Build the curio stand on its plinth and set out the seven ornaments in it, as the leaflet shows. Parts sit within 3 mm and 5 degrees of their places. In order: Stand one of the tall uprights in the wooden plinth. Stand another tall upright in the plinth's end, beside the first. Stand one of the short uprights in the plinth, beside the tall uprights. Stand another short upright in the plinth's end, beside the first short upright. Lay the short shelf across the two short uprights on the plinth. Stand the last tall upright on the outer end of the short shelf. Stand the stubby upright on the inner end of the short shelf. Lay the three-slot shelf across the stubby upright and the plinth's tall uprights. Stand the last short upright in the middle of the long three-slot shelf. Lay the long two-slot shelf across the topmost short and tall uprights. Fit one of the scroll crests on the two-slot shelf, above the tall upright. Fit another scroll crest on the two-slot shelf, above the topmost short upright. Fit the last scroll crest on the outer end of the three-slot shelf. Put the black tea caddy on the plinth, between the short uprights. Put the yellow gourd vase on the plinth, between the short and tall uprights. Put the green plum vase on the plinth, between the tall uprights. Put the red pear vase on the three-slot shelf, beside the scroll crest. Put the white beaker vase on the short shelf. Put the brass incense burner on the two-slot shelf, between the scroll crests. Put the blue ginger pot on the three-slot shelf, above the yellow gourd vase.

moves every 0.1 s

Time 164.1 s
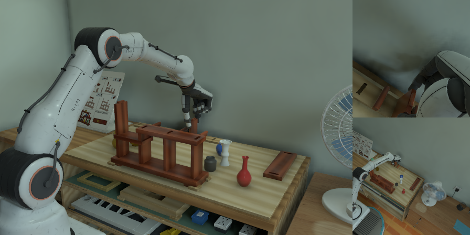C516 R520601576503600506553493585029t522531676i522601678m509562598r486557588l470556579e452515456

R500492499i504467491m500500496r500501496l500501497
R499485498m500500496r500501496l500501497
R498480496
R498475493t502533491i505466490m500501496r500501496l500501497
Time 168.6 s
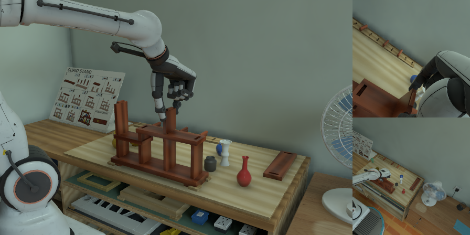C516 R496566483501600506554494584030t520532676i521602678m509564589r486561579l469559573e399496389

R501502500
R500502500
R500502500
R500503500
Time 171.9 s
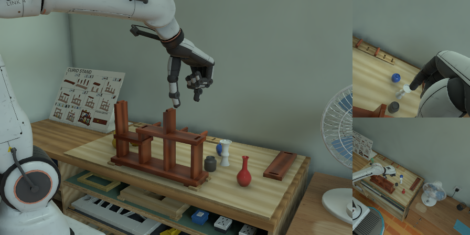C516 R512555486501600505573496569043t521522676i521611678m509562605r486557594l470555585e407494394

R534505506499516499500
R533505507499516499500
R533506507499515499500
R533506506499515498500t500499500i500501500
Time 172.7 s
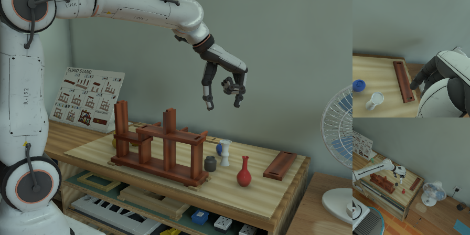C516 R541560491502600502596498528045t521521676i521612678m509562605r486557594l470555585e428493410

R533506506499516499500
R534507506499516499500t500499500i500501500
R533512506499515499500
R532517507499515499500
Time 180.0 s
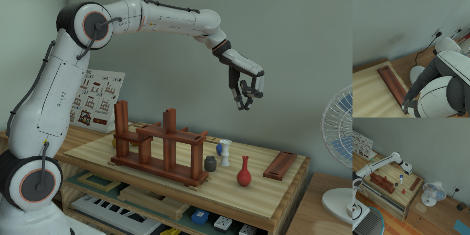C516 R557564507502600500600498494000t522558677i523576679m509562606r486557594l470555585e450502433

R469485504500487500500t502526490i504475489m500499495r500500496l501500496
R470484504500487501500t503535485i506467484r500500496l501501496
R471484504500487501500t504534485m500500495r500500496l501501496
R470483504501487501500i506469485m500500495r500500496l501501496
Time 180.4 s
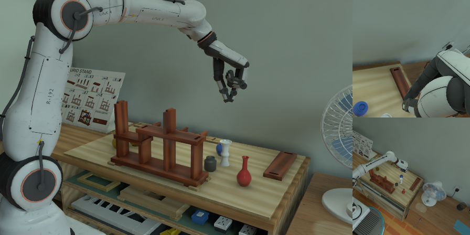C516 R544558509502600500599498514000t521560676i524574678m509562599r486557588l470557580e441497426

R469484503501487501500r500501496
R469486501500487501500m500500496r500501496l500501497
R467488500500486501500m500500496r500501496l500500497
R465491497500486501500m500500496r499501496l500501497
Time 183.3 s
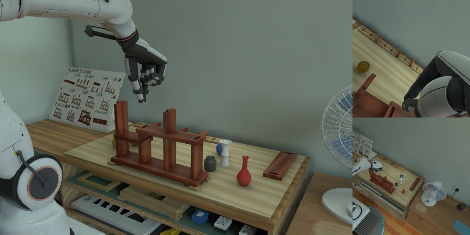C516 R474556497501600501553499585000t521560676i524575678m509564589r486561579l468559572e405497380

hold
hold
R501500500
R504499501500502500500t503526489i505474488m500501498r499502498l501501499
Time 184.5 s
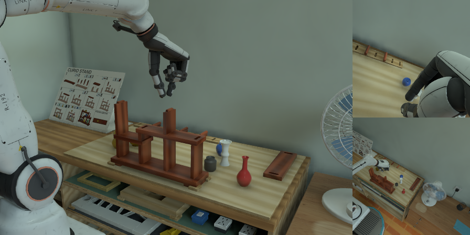C516 R495552501500600502580499560000t521552676i523581678m509562605r486558590l469556581e411494392

R533498502500516499500r500500503l500500502
R533501501499516499500t500496500i499504500r500500503l501500503
R533503499500516499500
R534504497500516499500t501498500i500503500r500499502
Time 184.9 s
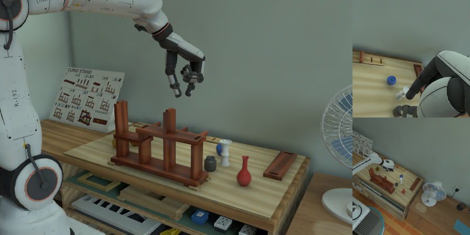C516 R509553502500600502592499539004t521548676i522585678m509562605r486558593l470556584e418492401

R535505496500517499500t501497500i500503500
R534505497499516499500
R535505497499516498500t500497500i499503500
R535505497500516499500
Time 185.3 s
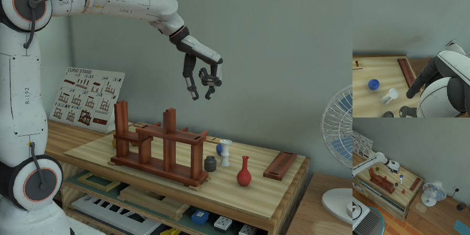C516 R524555501501600501599499515009t522545676i522587678m509562605r486557594l470556584e425493410

R535505497500516499500t499498500i499503500
R535504497499516499500t500499500
R533503497499515499500t500498500i500503500
R530503497500513499500i500502500
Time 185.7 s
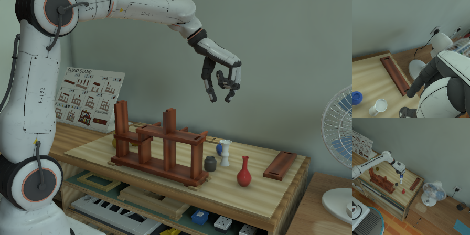C516 R540557500501600501600499492012t521543676i522590678m509562605r486557594l470556584e435495420

R524503497500511499500
R516501498500508499500
R510500499500505499500
R505499499
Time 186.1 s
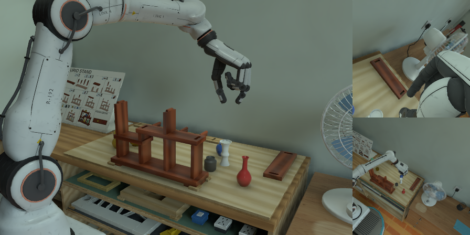C516 R546558499501600501598499481013t521542676i522590678m509562605r486557594l470556584e441497426

hold
R499499499
hold
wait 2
R499499499
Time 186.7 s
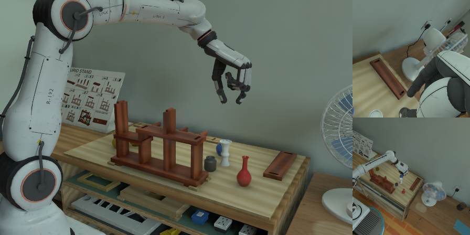C516 R546558499501600501598499482013t521542676i522590678m509562605r486557594l470556584e441497426

R498498498
hold
R499499499
hold
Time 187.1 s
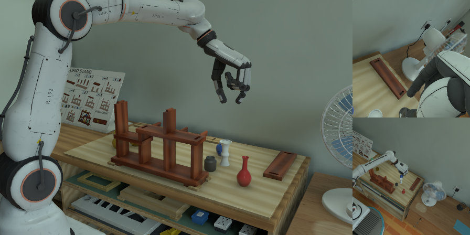C516 R546558499501600501598499482013t521542676i522590678m509562605r486557594l470556584e441497425

hold
R504502499500501500500t500498500i499502500
R509506499500503500500t500496500i499504500
R516511500500504500500
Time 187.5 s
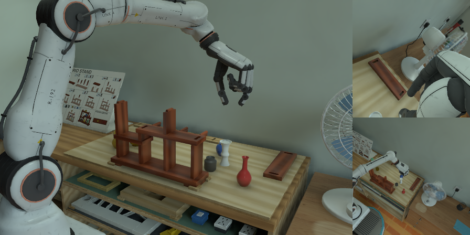C516 R549560499501600501598499479016t521540676i521593678m509562605r486557594l470556584e442498427

R522514500500505500500t500497500i500504500
R529518499500506500500t500495500i500505500
R533520499500507499500t500497500i500504500
R535522500500508499500t501493500i500507500
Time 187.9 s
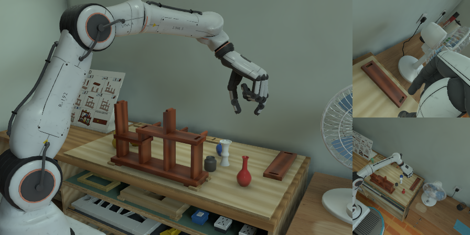C516 R562568499501600500595499470023t521535676i522598678m509562605r486557594l470556584e452503434

R535522502500508499500t501497500i500503500
R535522501500508499500t500492500i500507500
R533520501500508499500t500497500i500503500
R533521501500508499500t500492500i500508500
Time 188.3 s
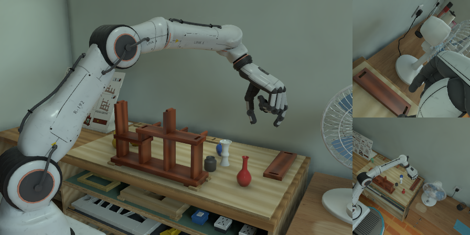C516 R577578500501600499591499458033t521529676i522604678m509562605r486557594l470556584e465514442

R534523501500508499500t500497500i500503500
R532524501500507499500t500493500i500507500
R529525501500507499500t500498500i500502500
R521530500500505499500t500494500i500506500
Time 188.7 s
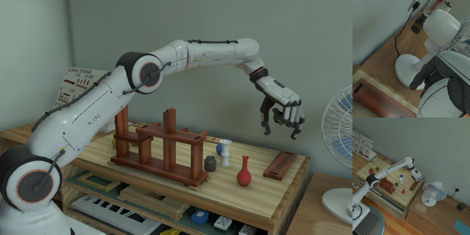C516 R591589501501600499585499448042t521523676i522610678m509562605r486557594l470556584e478530450

R512535500
R505533500
R501527500
R499520500
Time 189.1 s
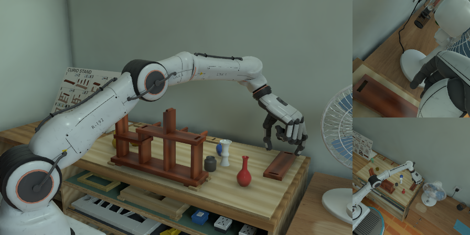C516 R593603501501600499585499447048t521519676i522614678m509562605r486557594l470556584e481535451

R499512500
R499504500
hold
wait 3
R499500500
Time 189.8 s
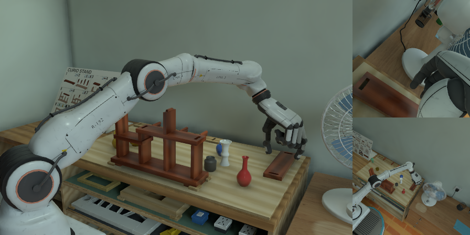C516 R593605501501600499585498448048t521519676i522614678m509562605r486557594l470556584e481535451

R498502500
R498504500
R499504500
R499505500501500500500
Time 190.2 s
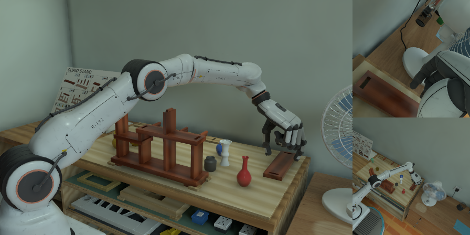C516 R593607501501600499585498448048t521519676i522614678m509562605r486557594l470556584e481535452

R499505499
R499505499
R500504500
R500505500
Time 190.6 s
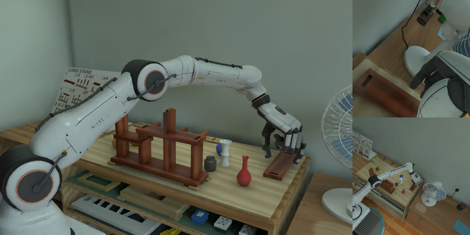C516 R593610502501600500585499448048t521519676i522614678m509562605r486557594l470556584e481536452

R499505499
R499505499
R499504499
R499504499
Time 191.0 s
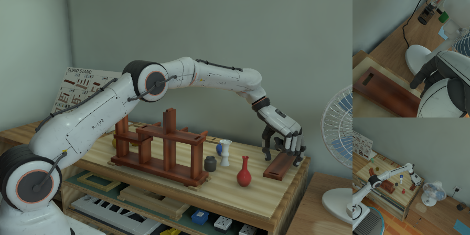C516 R593612502501600500585499448048t521519676i522614678m509562605r486557594l470556584e481536452

R499503500
R499502500
hold
R499500500
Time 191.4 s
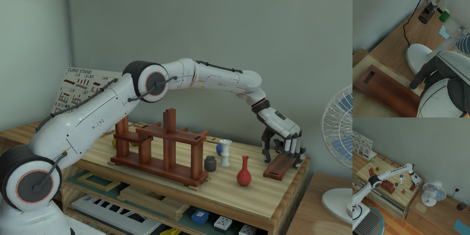C516 R593614502501600500585499448048t521519676i522614678m509562605r486557594l470556584e481536452

hold
hold
hold
Rt500505500i500497500
R499499499t500508500i500495500
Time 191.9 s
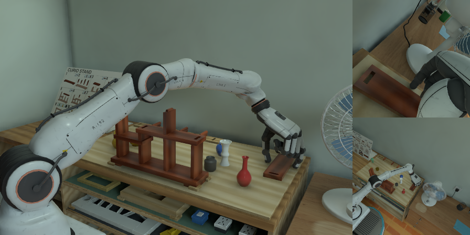C516 R593614502501600500585499448044t521521676i522613678m509562605r486557594l470556584e481537452

hold
Ri500495500
Rt500503500i500496500
Ri500496500
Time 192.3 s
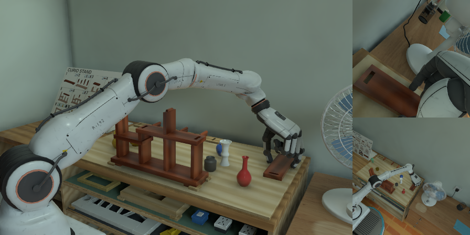C516 R593614502501600500585499448036t521527676i522607678m509562605r486557594l470556584e481536452

Rt500504500i500496500
Rt500501500i500499500
Rt501512498i501488498m500500498r500500498l500500498
Rt502525495i503476495m500499495r500500496l500500496
Rt503533492i504468492r500500496l501500496
Rm500500495r500500496l501501496
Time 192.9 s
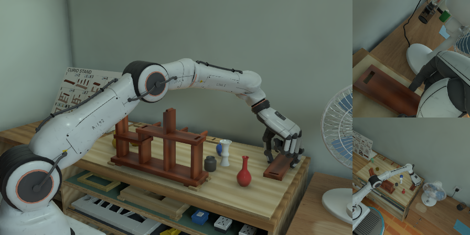C516 R593614502501600500585499447032t522529676i522604678m509561600r486557590l470556581e481536452

Rt502534492i503467492m500500495r500500496l501501497
Rr500501496l501501497
Rm500500496r500501496l500501497
R499498499t503534491m500500496r500501496l500501497
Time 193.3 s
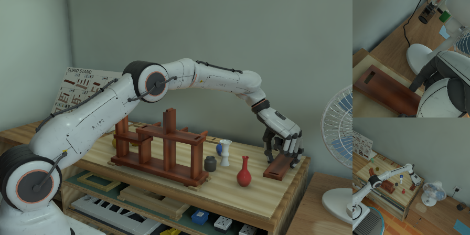C516 R593614502501600500585499448032t521529676i521604678m509562595r486558585l470558576e481536452

R499495499
R499490499m500501496r500501496l500501497
R499482499
R498476499
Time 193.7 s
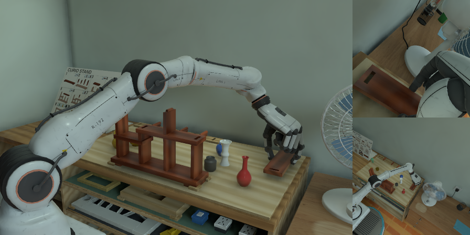C516 R593609501501600500585499448032t521530676i521604678m509563590r486558581l469559573e481536451

R495469500i505467491m500502498r499502499l500501499
R493464500
R492461500
R492462500r500502499
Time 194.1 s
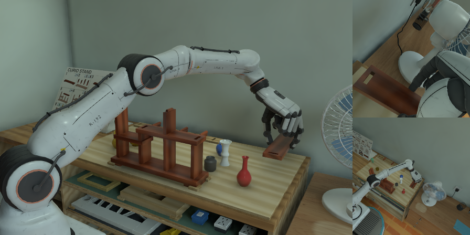C516 R591594502501600500585499448033t521530676i522604678m509564589r485560580l469560572e479532450

R490461501
R488464502
R484467502500496500500
R481473501499493500500
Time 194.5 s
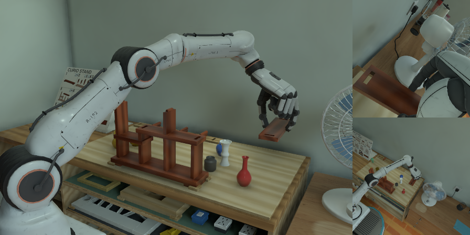C516 R585580503502600500587499451033t521530676i522604678m509564589r486561579l469560572e475527449

R476477502500490500500
R472481505500487500500
R469483505500486500500
R470484504500487501500
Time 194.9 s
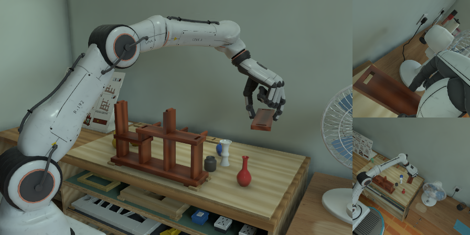C516 R574572505502600500595498468033t521530676i522604678m509564589r486561579l469560572e464514443

R469483503500487501500
R470482503500487500500
R469483504501487500500
R469484503501487501500
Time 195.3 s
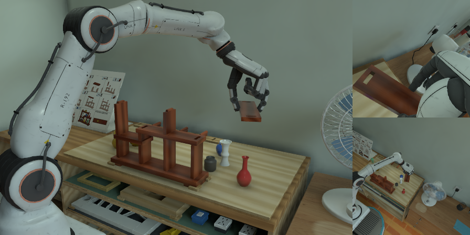C516 R561566506502600500599498487033t521530676i522604678m509564589r486561579l469560572e453504435

R470484504500486501500
R470483505500486500500
R471484505500487500500
R470484504500487501500
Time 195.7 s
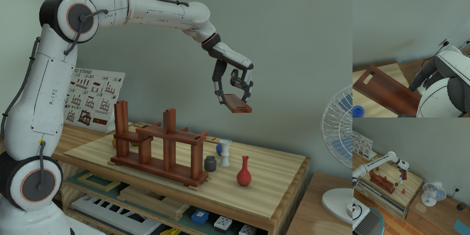C516 R548559509502600500600498508033t521530676i522604678m509564589r486561579l469560572e443498428

R469483504501487501500
R470483503501487501500
R469485501500487501500
R468488500500487501500
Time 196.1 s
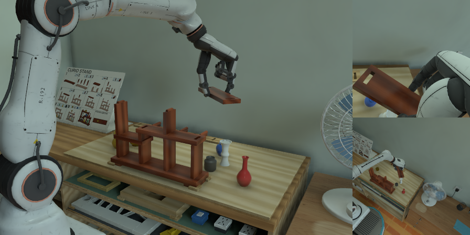C516 R534553510502600500596498528033t521530676i522604678m509564589r486561579l469560572e435495420

R466490497500487501500
R464492495500487501500t504533492
R462494493501487501500
R460495491501487501500
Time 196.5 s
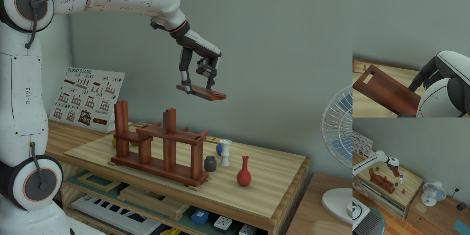C516 R518551508502600501588498547033t522530676i522604678m509564589r486561579l469560572e426493410

R461496490500487501500
R463496490500487501500
R463497491500487501500
R461497491500486501500
